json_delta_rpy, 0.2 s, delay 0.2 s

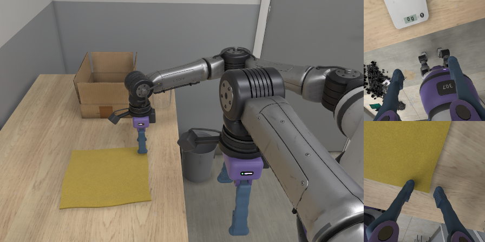R 584 -380 907, -1 0 -100, 8 -100 0, 46. L 405 71 1129, 0 0 -100, 0 -100 0, 100. Camera 528 441 1543, -7 -83 -56, -100 6 3

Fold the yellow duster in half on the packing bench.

{"right": {"position": {"x": -0.1, "y": 0.0, "z": -4.9}}}
